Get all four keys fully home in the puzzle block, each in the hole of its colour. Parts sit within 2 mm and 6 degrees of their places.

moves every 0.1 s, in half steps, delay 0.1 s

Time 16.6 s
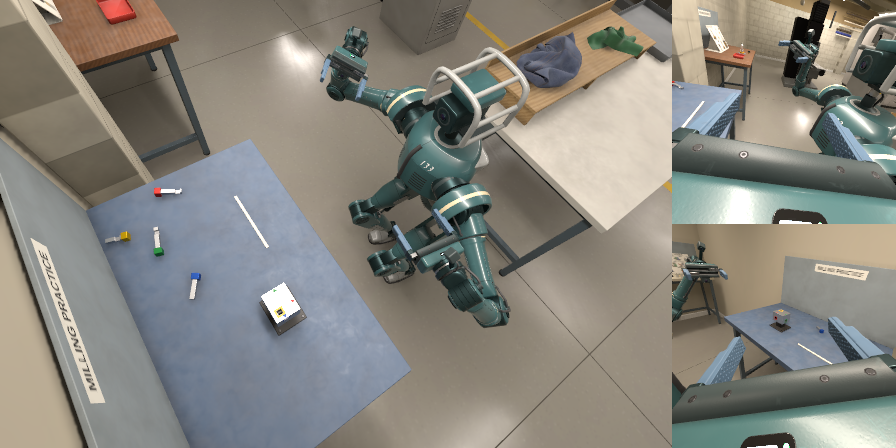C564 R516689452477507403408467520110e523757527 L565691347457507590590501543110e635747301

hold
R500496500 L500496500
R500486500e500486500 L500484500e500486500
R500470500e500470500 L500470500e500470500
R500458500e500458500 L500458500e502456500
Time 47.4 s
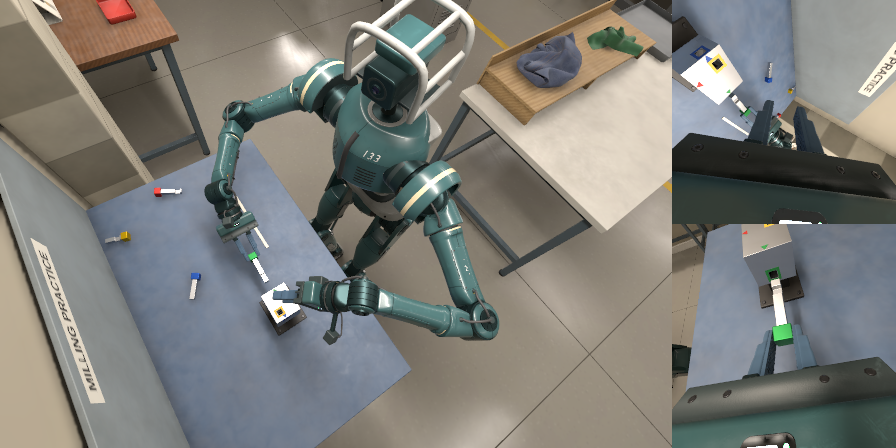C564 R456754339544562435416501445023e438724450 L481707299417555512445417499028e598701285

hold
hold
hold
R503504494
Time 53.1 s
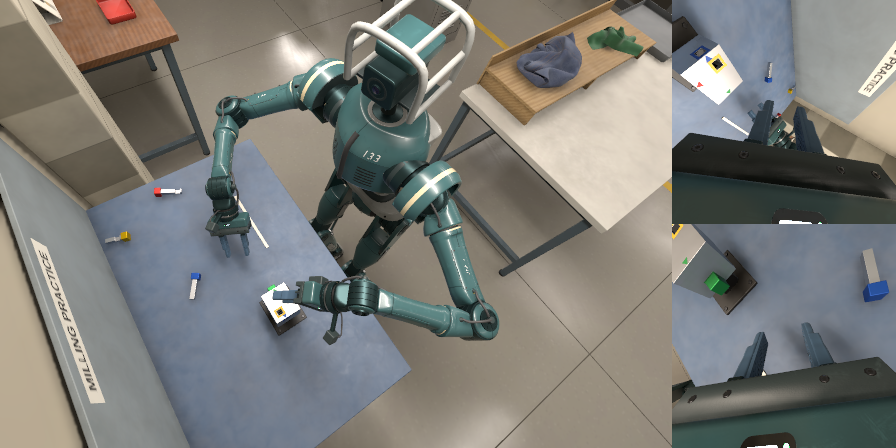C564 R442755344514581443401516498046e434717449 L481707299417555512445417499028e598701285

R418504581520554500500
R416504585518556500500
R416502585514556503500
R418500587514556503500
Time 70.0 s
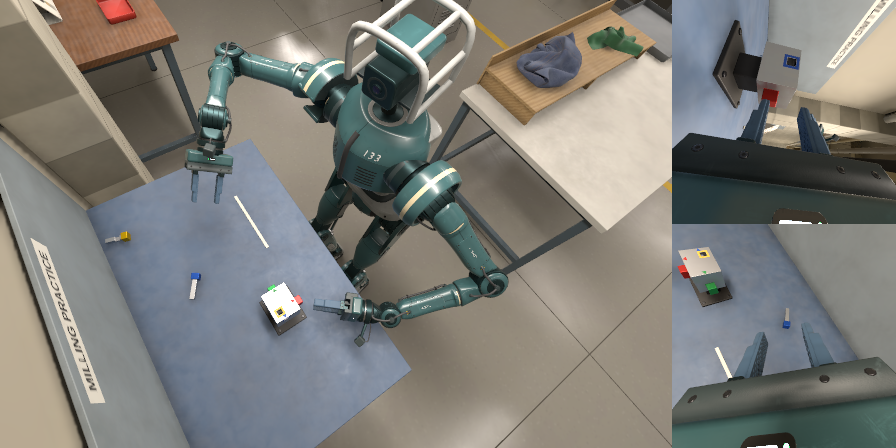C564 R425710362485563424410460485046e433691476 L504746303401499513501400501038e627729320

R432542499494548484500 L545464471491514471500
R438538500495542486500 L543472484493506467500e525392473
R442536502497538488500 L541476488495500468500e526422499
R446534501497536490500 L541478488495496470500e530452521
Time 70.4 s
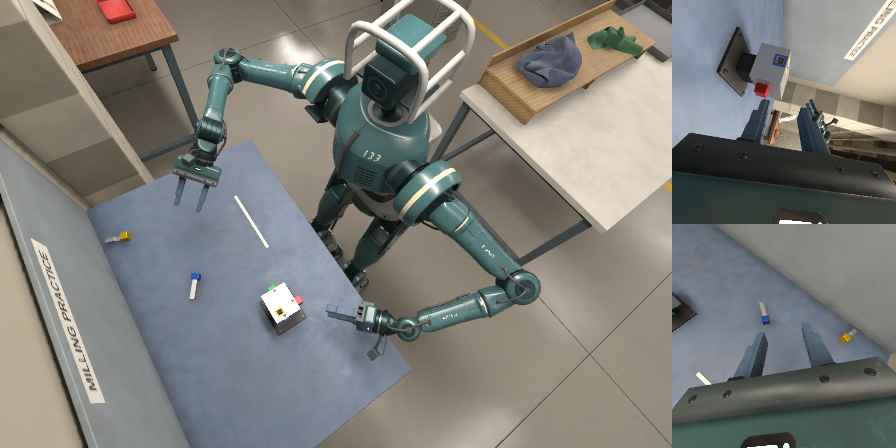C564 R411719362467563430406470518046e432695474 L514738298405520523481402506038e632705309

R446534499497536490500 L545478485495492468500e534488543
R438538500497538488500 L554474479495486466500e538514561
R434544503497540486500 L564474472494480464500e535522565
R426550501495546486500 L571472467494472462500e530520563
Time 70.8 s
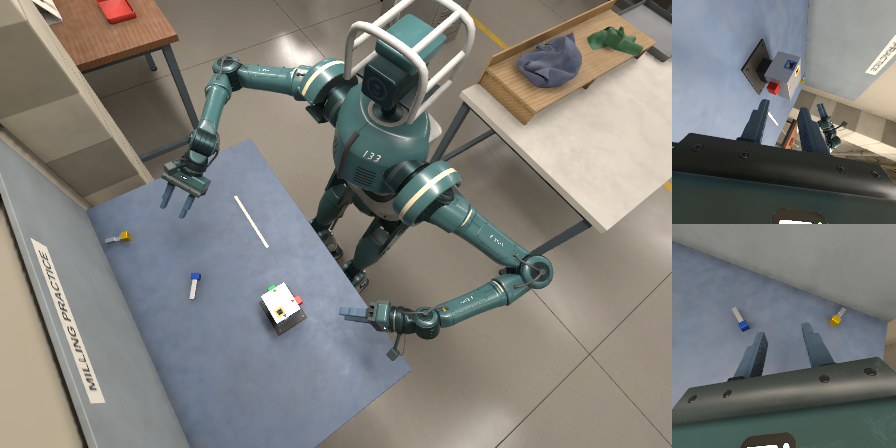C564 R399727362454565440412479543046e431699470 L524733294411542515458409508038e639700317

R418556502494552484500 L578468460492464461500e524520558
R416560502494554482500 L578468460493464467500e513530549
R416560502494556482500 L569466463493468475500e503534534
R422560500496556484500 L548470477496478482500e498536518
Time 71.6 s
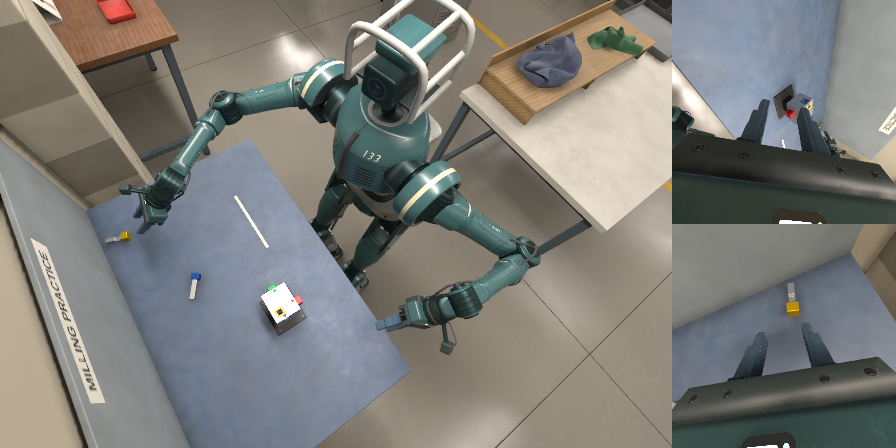C564 R366752363438575477464499593046e431709445 L546722285429568484432427496038e643712333

R469530493498508498500
R485516495
hold
hold
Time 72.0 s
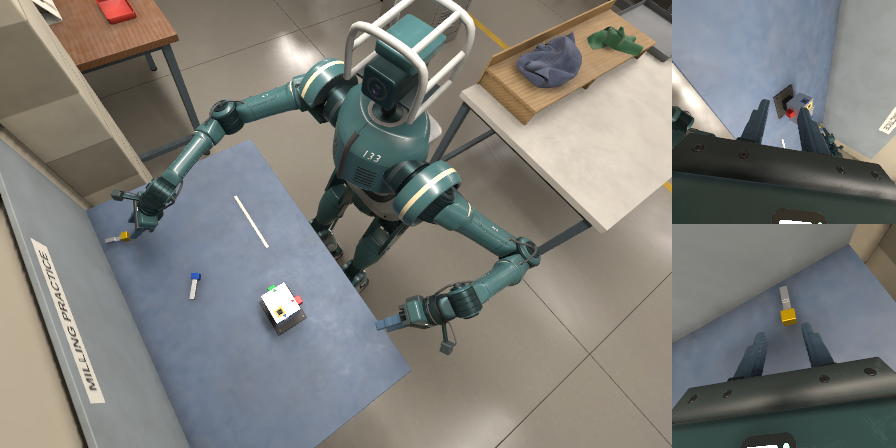C564 R361758362438576480470501595046e432711437 L546722285429568484432427496038e643712333

R486516501502500500494
R474534503
R468542499
R467542495500502500500
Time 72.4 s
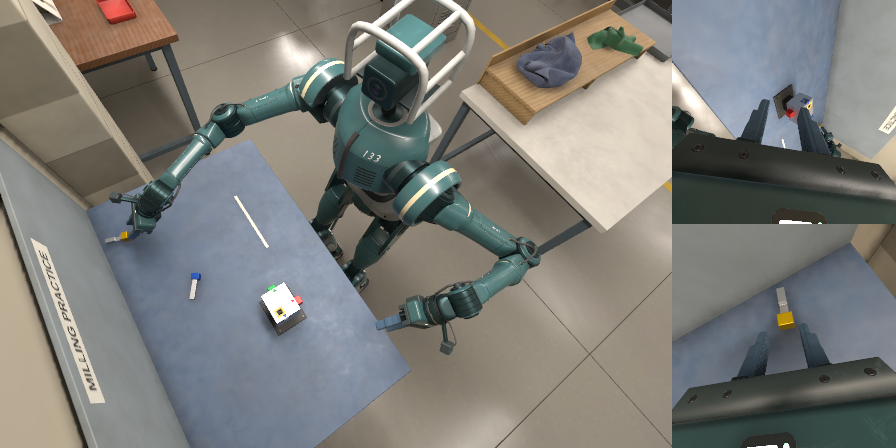C564 R357762362439577481470500595040e433711435 L546722285428568484432427496038e643712333

R471536495
R479526494
R485516495
R492510497
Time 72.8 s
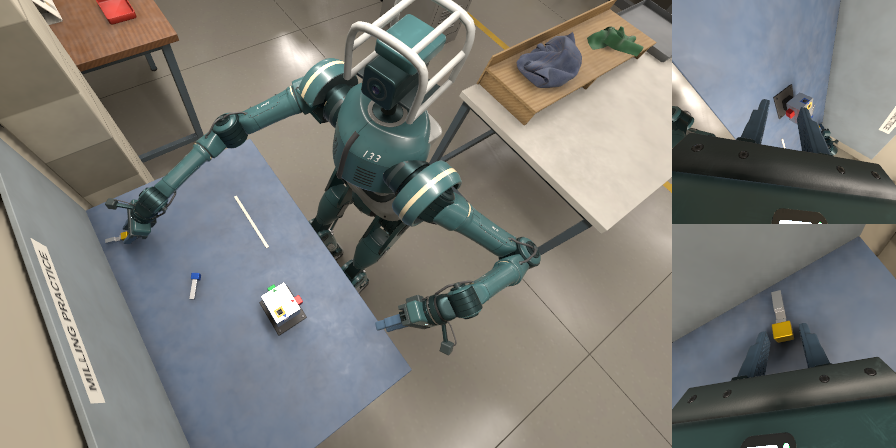C564 R352769361439577482471500596040e436712426 L546722285429568484432427496038e643712333

R496504498
hold
hold
R500500500500500500460
hold
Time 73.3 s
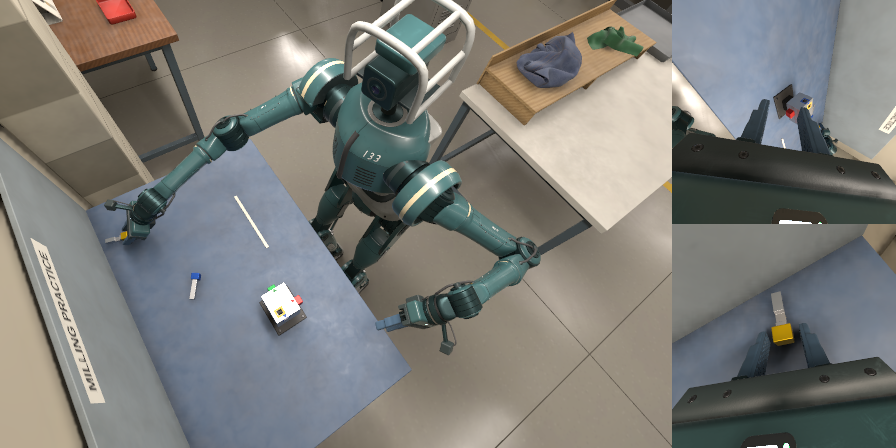C564 R351770361438577482471500596040e437712423 L546722285428568484432427496038e643712333

hold
hold
hold
hold
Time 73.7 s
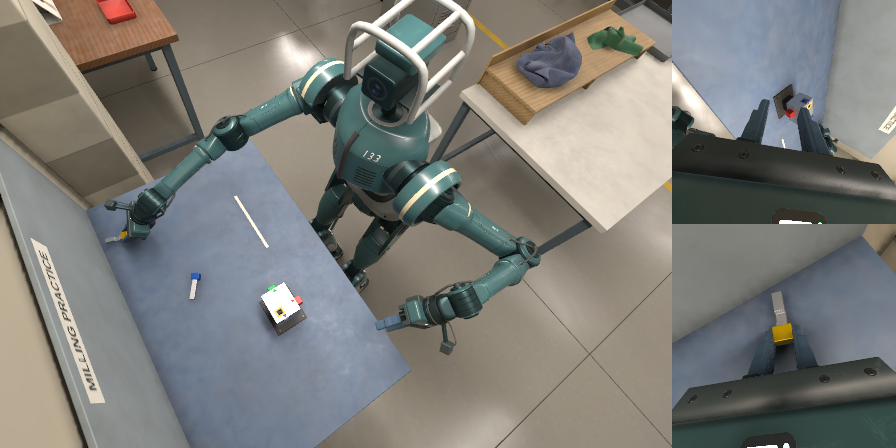C564 R351770361438577482471500596023e437712423 L546722285428568484432427496038e643712333

R500498500
R500488500
R502474502
R509458505
R519446512
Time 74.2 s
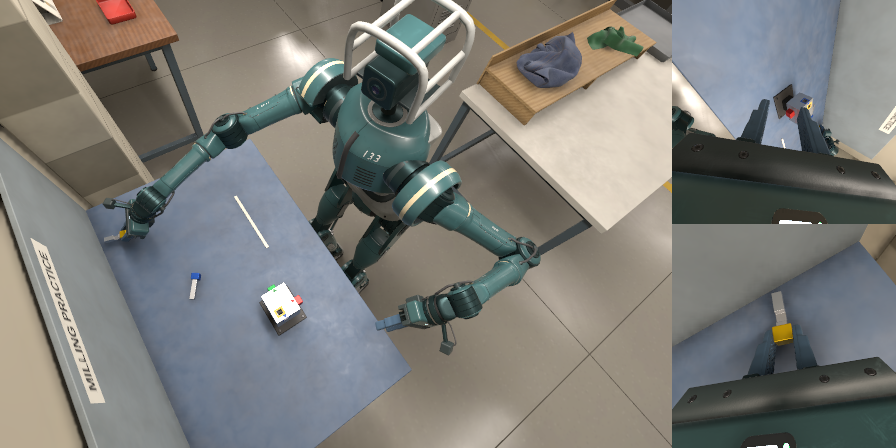C564 R351767361438577482471500596023e436712425 L546722285428568484432427496038e643712333

R539442524
R558448534
R562464538
R554478533
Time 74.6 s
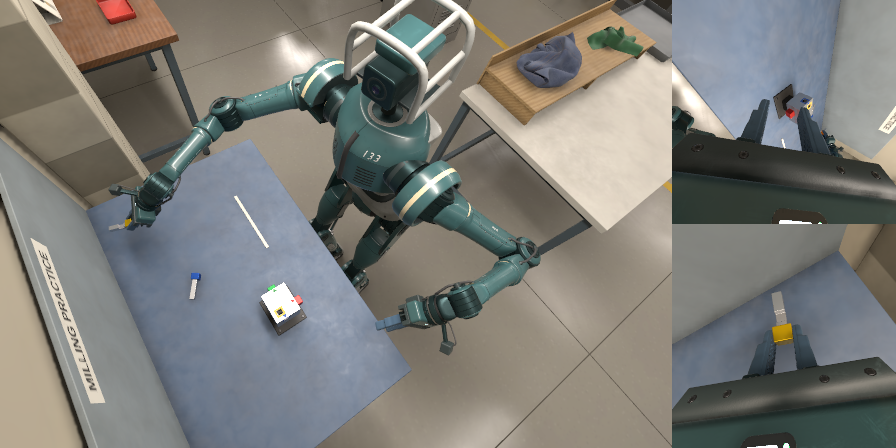C564 R361755366438576481471500596023e432710440 L546722285428568484432427496038e643712333

R538490522502500500500
R525494514
R513498507
R504500504
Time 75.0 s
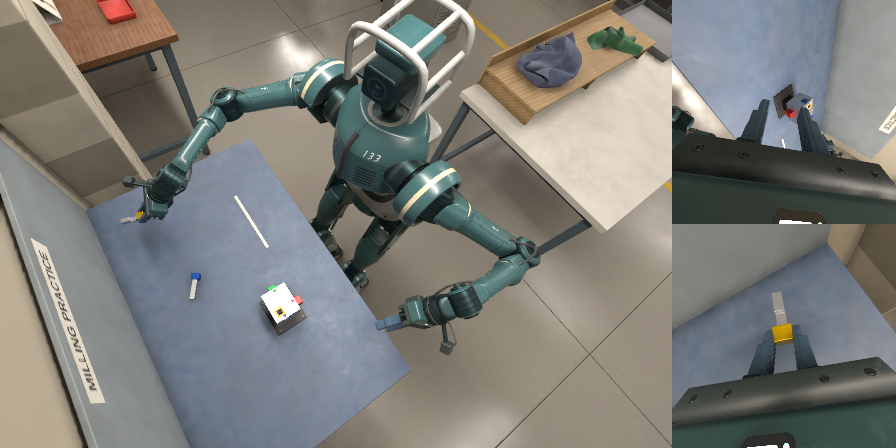C564 R368753371438576482471499596023e431710449 L546722285428568484432427496038e643712333

hold
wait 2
B500503502
B499508505
B498513509
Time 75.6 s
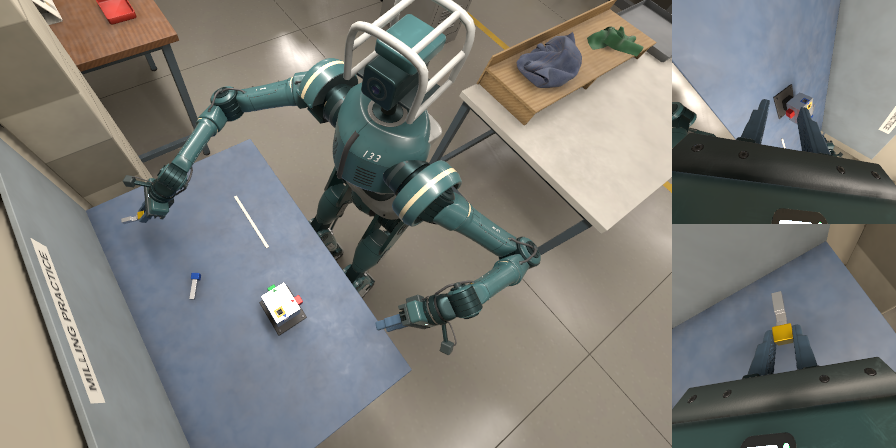C564 R368753370438577482471499596023e431710449 L546722284429568484432427496038e643712332

B497518512
B496522516
B495527519
B494530521
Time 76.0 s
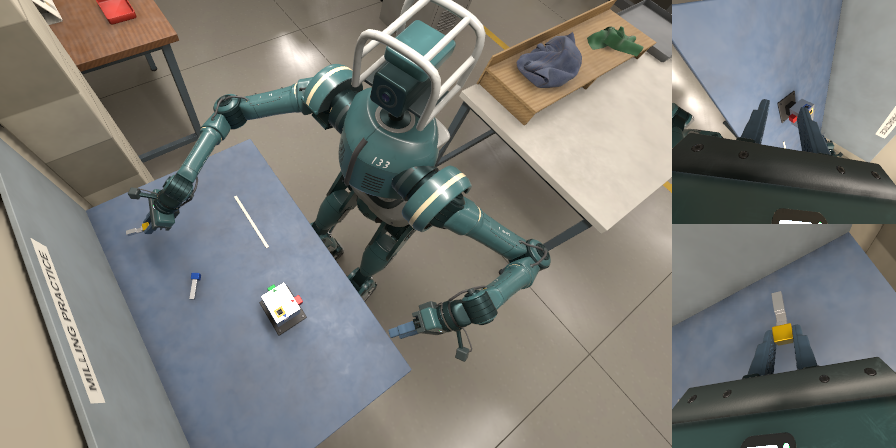C564 R375753359439577480468499595023e435710440 L556722279429568482432427493038e651712331

B494533523
B494535524
B493537525
B493537526
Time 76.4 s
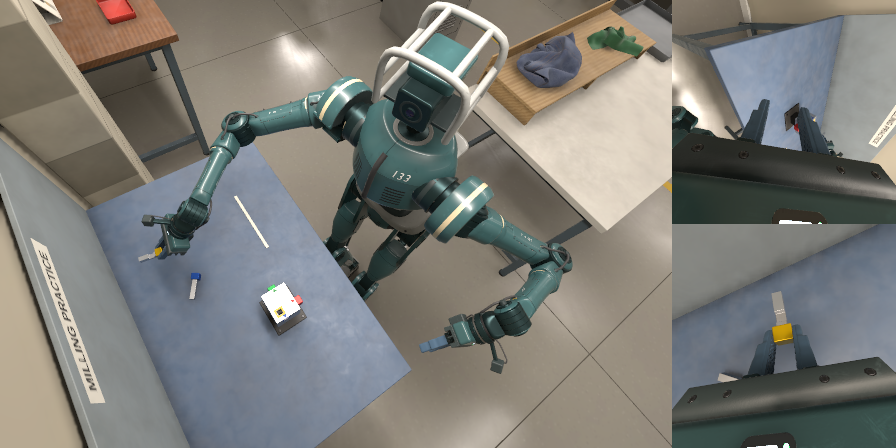C564 R389753338440577476461499592023e444710423 L575722271431568477432427489038e667712329

B493537526
B493536525
B493535524
B494532522
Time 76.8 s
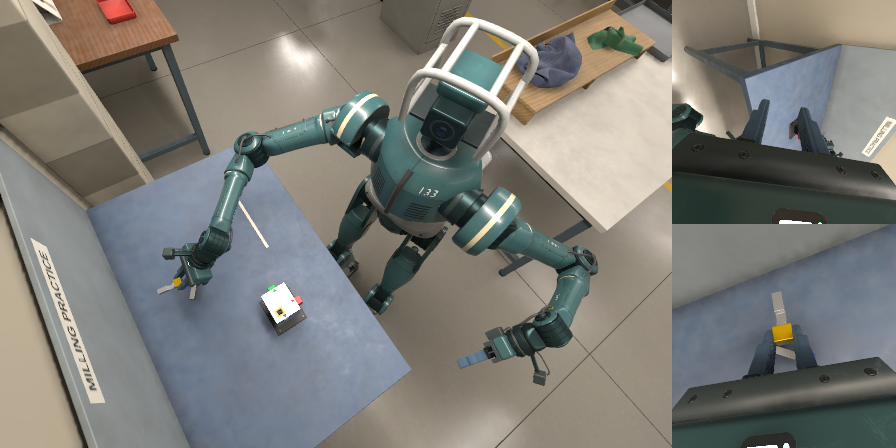C564 R408753316442577471454499589023e456710405 L598722263432568472433427483038e685712327

B495529520
B496525518
B497520515
B497516511
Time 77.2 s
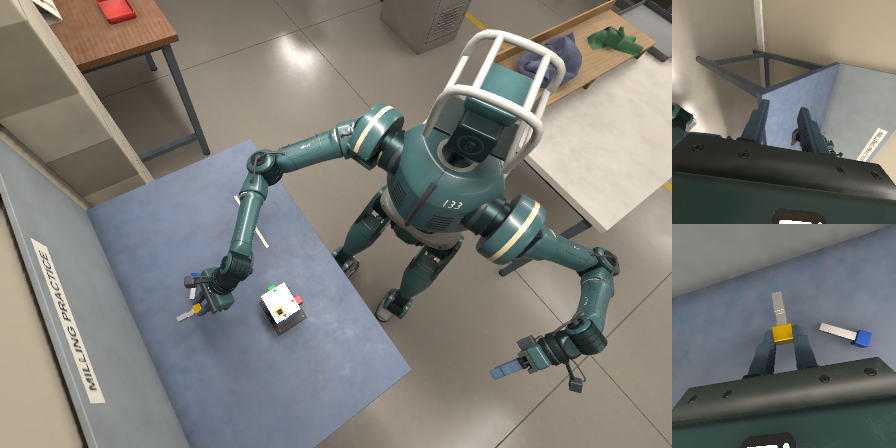C564 R424753299444577468449499586023e466710390 L617722257434568468435427479038e700712327

B498511507
B499506504
hold
hold
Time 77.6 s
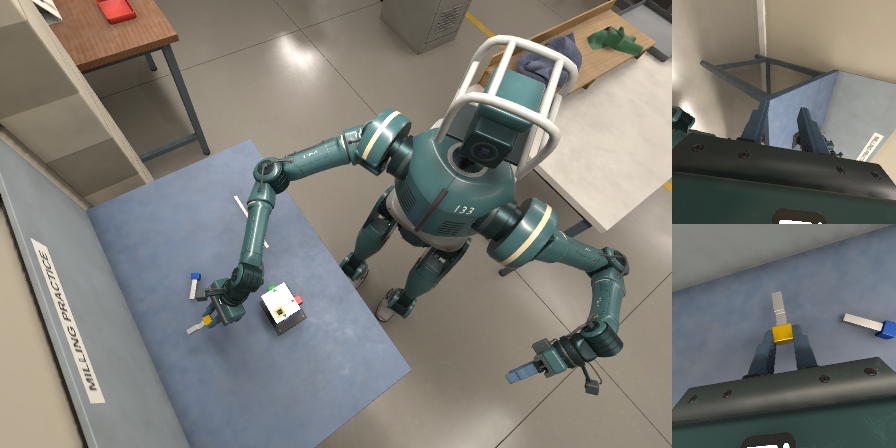C564 R430753292445576467447499585023e470710385 L625722256435568466435427478038e705712327

hold
hold
hold
R504498502504494502500
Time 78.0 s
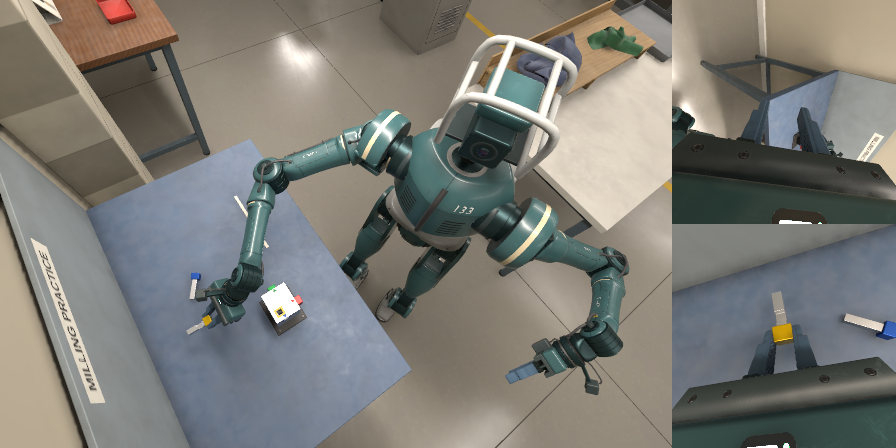C564 R430753292445577466447499585023e470710385 L624722256435568466435427478038e705712327

R510494501509488505500
R514492503515480509500
R516490502519472512500
R518488502526464516500
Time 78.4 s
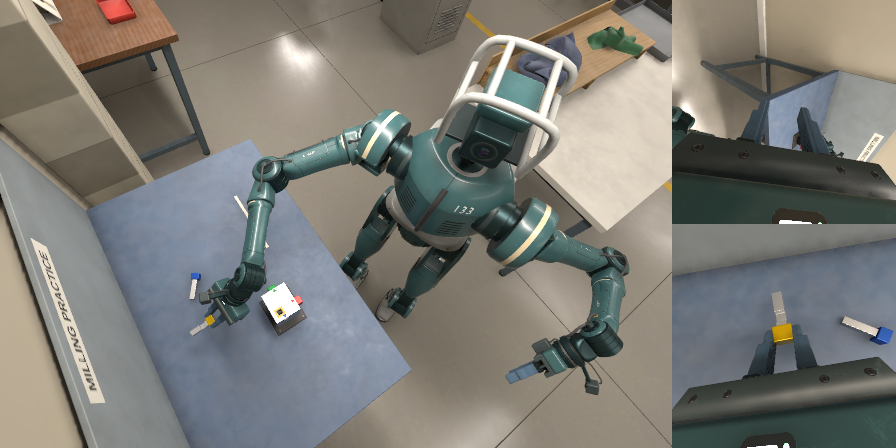C564 R432752293446577467438490578023e470709385 L624722256435568466435427478038e705712327

R522486504530458517500
R526484503530456519500
R529482505530454519500
R531482505532454519500
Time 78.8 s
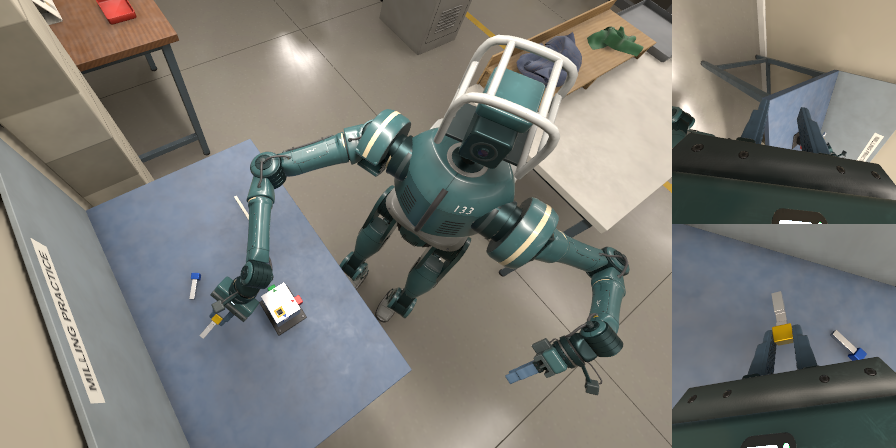C564 R437749293446577466421467551023e468705386 L624722256435568466435427478038e705712327

R531480505530456519500
R533478505530456519500
R535478507530456521500
R537476504530456521500
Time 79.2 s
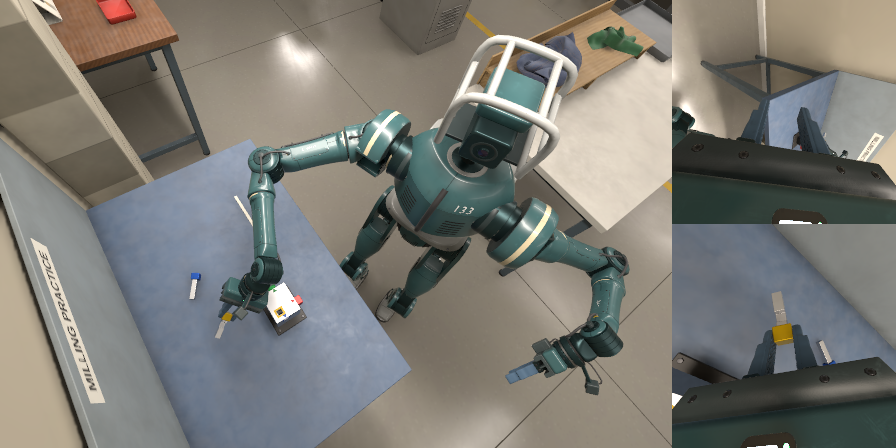C564 R444744294446577466416447513023e467701388 L624722256435568466435427478038e705712327

R537476506530454521500
R537474506530456519500
R537474506530456521500
R539474504530456521500
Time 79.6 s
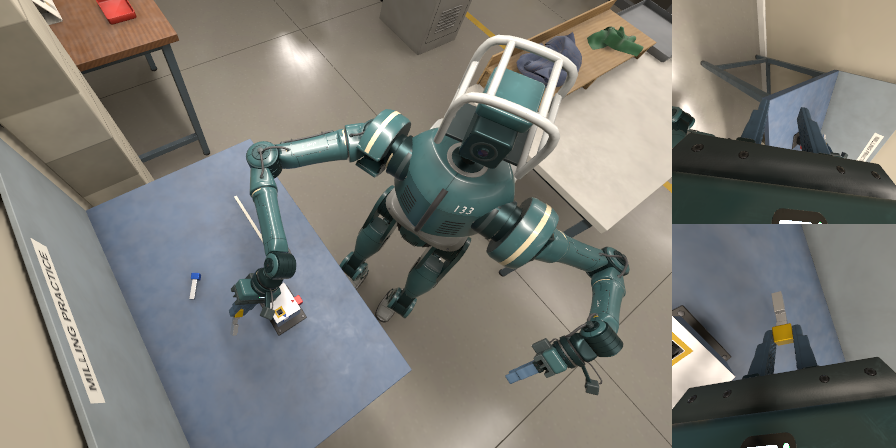C564 R452739296446577465427437473023e466696388 L624722256435568466435427478038e705712327

R539474504530456521500
R539474504530456521500
R539476504530456523500
R537476506530456523500
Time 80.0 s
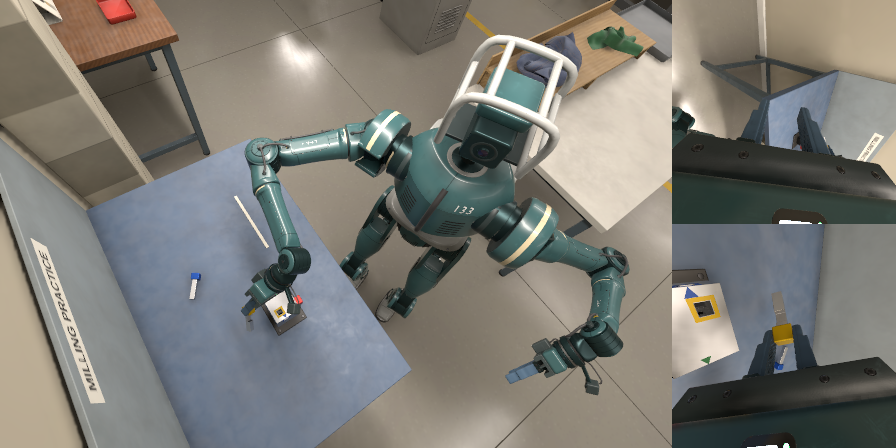C564 R460733296446576464452437439023e466691387 L624722256435568466435427478038e705712327

R537476504530456521500
R535476505530456523500
R535478505530456523500e503468490
R533480505530458523500
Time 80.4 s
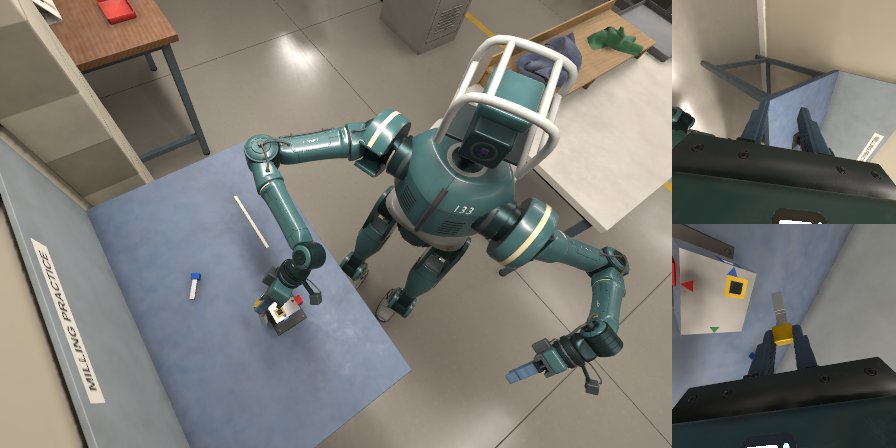C564 R468728297445575463487449415023e466686385 L624722256435568466435427478038e705712327

R530482503528458523500
R528486501530458523500
R526488501531458525500
R524490502531458525500
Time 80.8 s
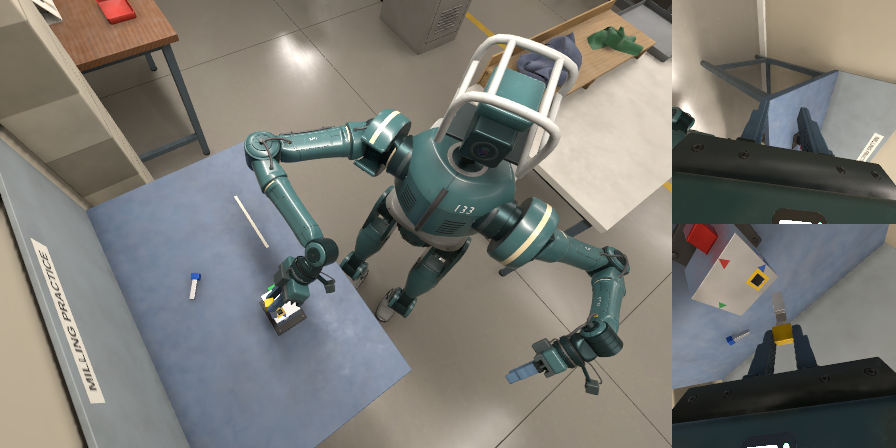C564 R474725298444574463522470407023e467680383 L624722256435568466435427478038e705712328

R522494502528458523500
R520498502526464522500
R518506502522472518500
R514514501513482511500
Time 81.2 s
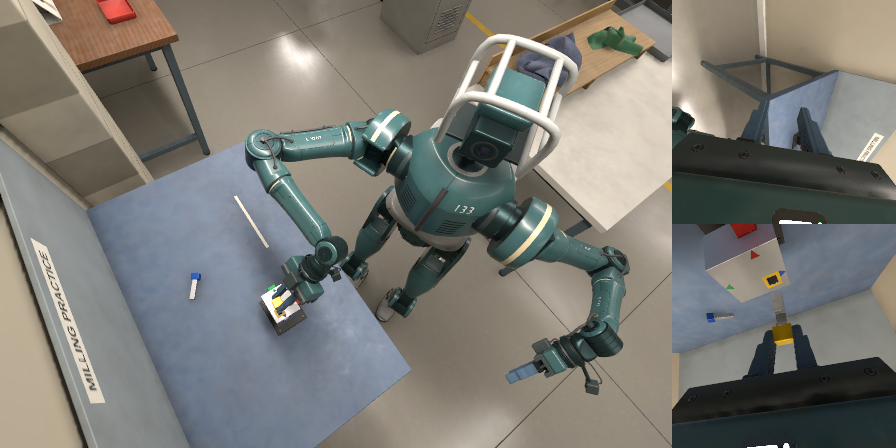C564 R479724298442572461551495414023e468676381 L624722256435568466435427478038e705712328

R510520501504492504500
R504516502
R502506500500500500500
R500500500
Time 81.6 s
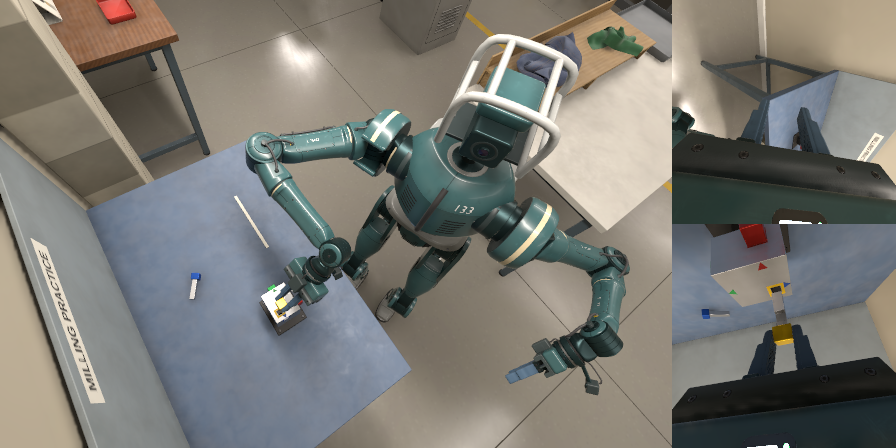C564 R481727298442572461556500417023e468677379 L624722256435568466435427478038e705712328

hold
hold
hold
R491510495
R487518491502502500500
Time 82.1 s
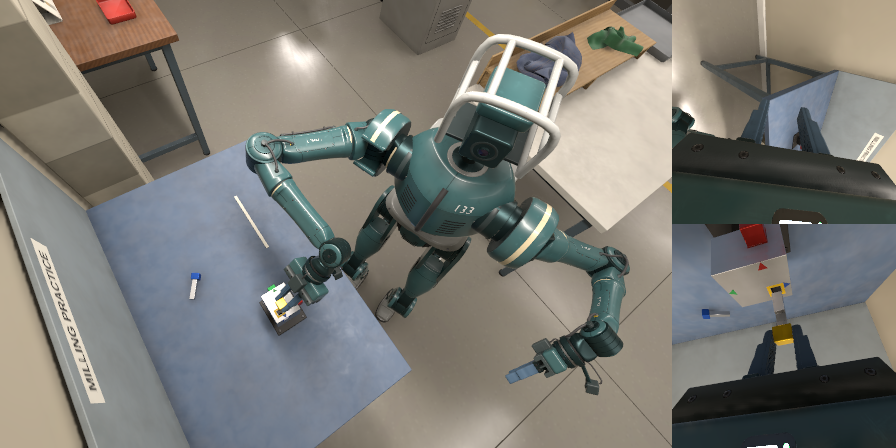C564 R481727298442572461556500417023e468677379 L624722256435568466435427478038e705712328

R489518495
R498510498
R500508500
R502508500
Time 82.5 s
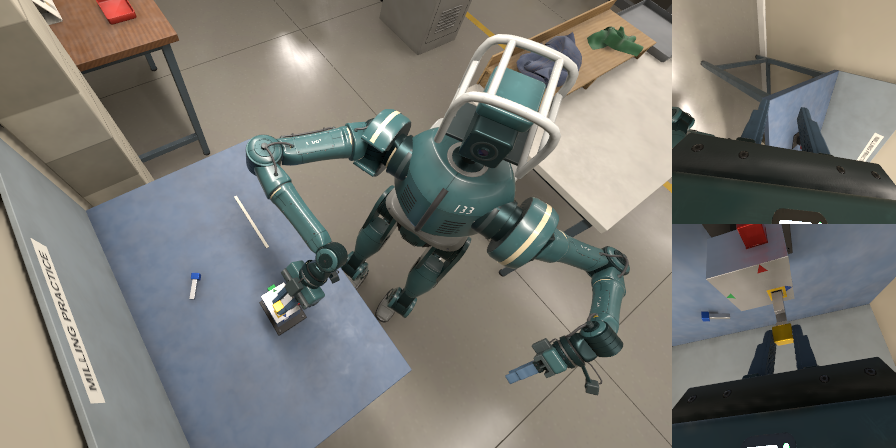C564 R479730297442572462555501417023e468678379 L624722256435568466435427478038e705712328

R500506500
R500504500
R500504500
R500504500
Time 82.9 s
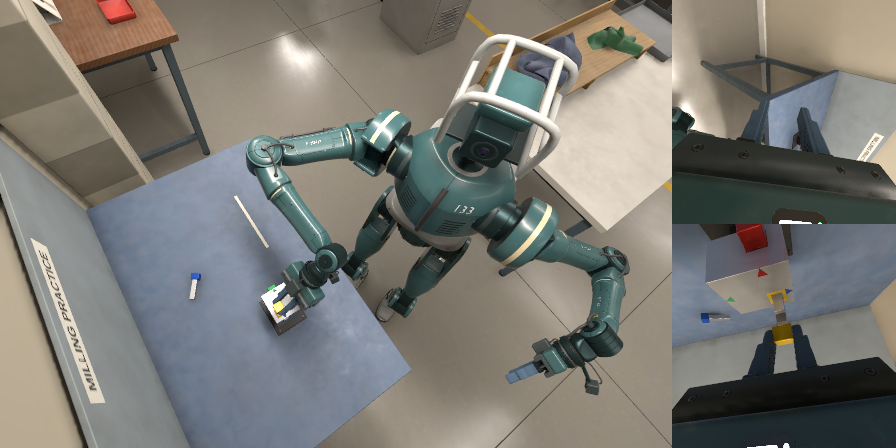C564 R479732297442572462555500417023e468679378 L624722256435568466435427478038e705712328

hold
hold
hold
R500508500
R500516500
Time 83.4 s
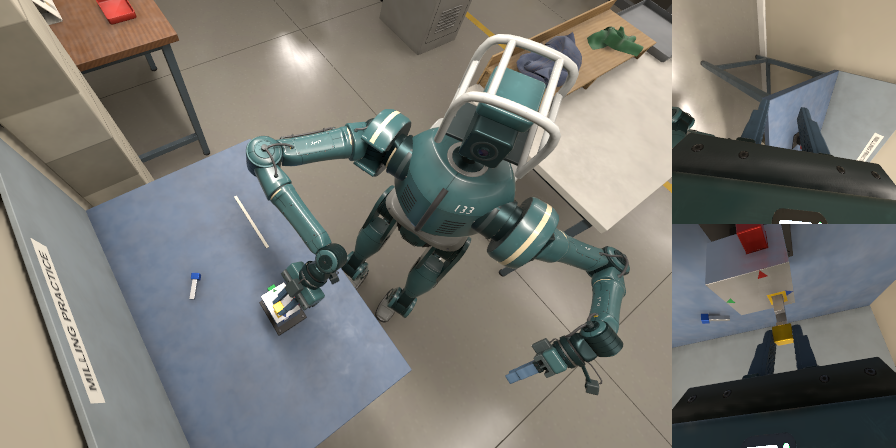C564 R479732297442572462555500417023e468679378 L624722256435568466435427478038e705712328

R500524500
R500528500
R500530500
R500528500
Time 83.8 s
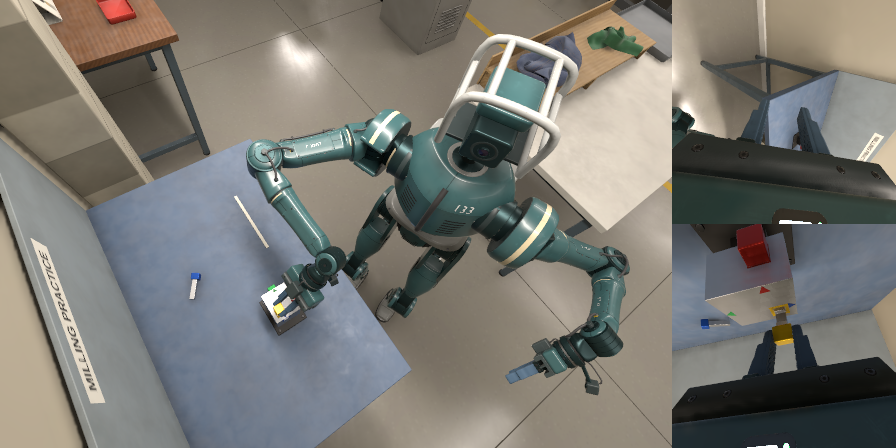C564 R479738297442572462555501417023e468682378 L624722256435568466435427478038e705712328

R500524500
R500518500
R500514500
R500512500
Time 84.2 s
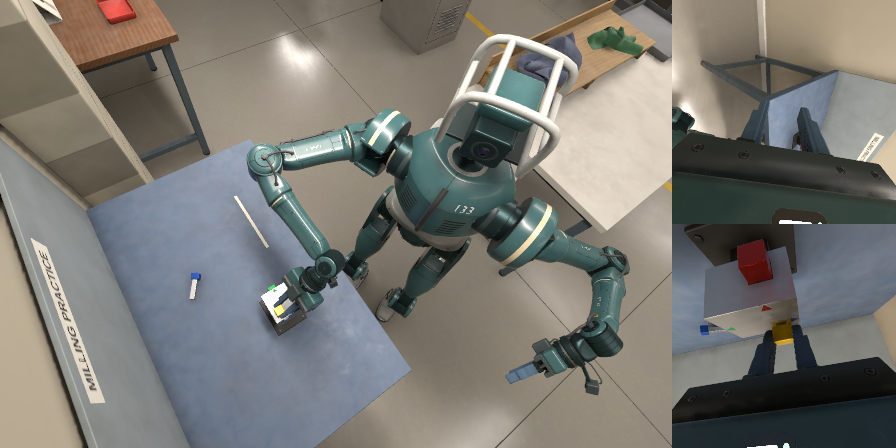C564 R479743297442572462555501417023e468684377 L624722256435568466435427478038e705712328

hold
R502504502
hold
hold
